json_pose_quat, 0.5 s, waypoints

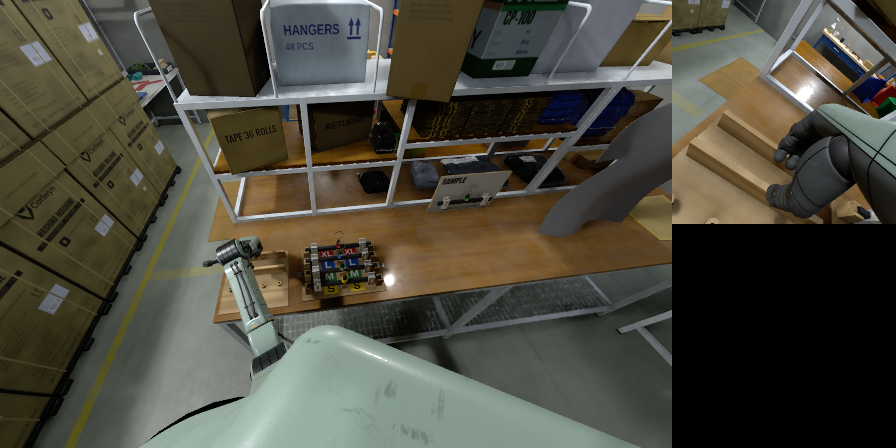R 561 -420 107, -1 0 -100, 47 -88 0, 31, tips 19 31 149, 31 81 150, 8 81 150, -13 48 79. Base. Head -69 49. Camera 59 -73 911, 24 -61 -75, -93 -36 0
{"arm": {"position": [0.561, -0.420, 0.107], "rotation": [0.001, -0.970, -0.245, 0.003], "gripper": 0.031, "thumb": [0.019, 0.031, 0.149], "index": [0.031, 0.081, 0.150], "middle": [0.008, 0.081, 0.150], "ring": [-0.013, 0.048, 0.079]}, "base": [0.000, 0.000, 0.000], "head": [-1.200, 0.851]}

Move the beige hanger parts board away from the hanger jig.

{"arm": {"position": [0.563, -0.419, 0.095], "rotation": [0.000, -0.969, -0.246, -0.001], "thumb": [0.019, 0.031, 0.148], "index": [0.030, 0.080, 0.150], "middle": [0.008, 0.080, 0.150], "ring": [-0.013, 0.049, 0.079]}}
